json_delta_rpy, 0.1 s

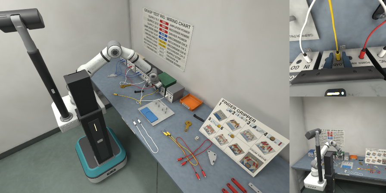R -158 -639 59, 1 -33 -94, 100 3 0, 28. Base. Camera -1013 105 1015, 60 -42 -68, -56 -83 1

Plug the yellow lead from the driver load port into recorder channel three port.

{"arm": {"position": {"x": 1.7, "y": 9.8, "z": 14.0}, "rotation": {"roll": 0.0, "pitch": 0.0, "yaw": 1.0}}}
